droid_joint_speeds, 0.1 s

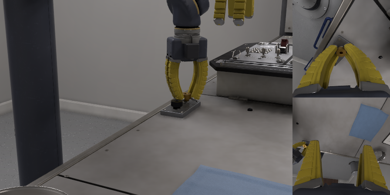R joints 80 64 -76 86 124 -117 72, 591 -529 1030, 0 0 -100, -20 -98 0, 110. L joints 67 -13 -96 68 -140 97 165, 498 -226 806, 0 -1 -100, 94 35 0, 18. Camera 540 -1278 1103, -13 95 -27, 99 13 0

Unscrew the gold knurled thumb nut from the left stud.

[0.00, 0.00, 0.00, 0.00, 0.00, 0.00, 0.00, 0.00, 0.12, -0.01, -0.17, -0.01, 0.26, -0.18, -1.06, 0.85]
